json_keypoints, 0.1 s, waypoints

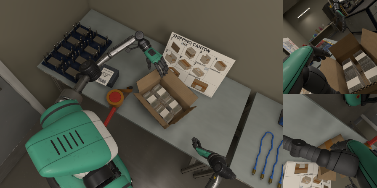R 596 -258 1052, 77 58 -27, -50 29 -81, 80, tips 119 14 59, 22 109 123, 4 109 125, -13 110 121, -29 103 103. L 612 209 1051, 5 -47 -88, -9 88 -47, 96, tips 16 12 123, 21 -106 124, 4 -106 125, -12 -107 122, -28 -104 102. Base. Camera 105 -218 2122, 30 30 -91, 82 -57 8
{"right": {"points": [504.0, -327.6, 1083.9, 621.7, -272.8, 1092.4, 571.2, -243.5, 1010.9], "thumb": [118.7, 14.0, 59.4], "index": [21.5, 109.0, 122.9], "middle": [4.3, 109.5, 124.8], "ring": [-12.7, 110.0, 121.0], "little": [-29.0, 102.7, 102.9]}, "left": {"points": [606.8, 265.8, 1156.4, 607.1, 260.3, 1023.3, 617.3, 158.5, 1078.0], "thumb": [15.6, 12.4, 123.0], "index": [21.5, -105.6, 124.2], "middle": [4.2, -105.9, 125.4], "ring": [-12.4, -107.1, 121.8], "little": [-28.5, -104.4, 102.2]}, "base": [0.0, 0.0, 0.000]}

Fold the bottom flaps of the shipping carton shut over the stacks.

{"right": {"points": [513.1, -299.0, 1077.8, 636.0, -277.8, 1041.1, 571.8, -212.4, 1000.6], "thumb": [118.9, 14.4, 58.9], "index": [21.5, 108.4, 123.4], "middle": [4.4, 109.0, 124.8], "ring": [-12.7, 109.3, 121.0], "little": [-28.1, 104.0, 103.1]}, "left": {"points": [607.4, 265.0, 1158.0, 607.7, 259.6, 1024.9, 616.9, 157.7, 1079.5], "thumb": [15.5, 12.4, 123.2], "index": [21.4, -105.7, 124.6], "middle": [4.1, -105.8, 125.6], "ring": [-12.3, -107.2, 121.6], "little": [-28.3, -103.8, 102.5]}, "base": [-0.1, 0.0, 0.000]}
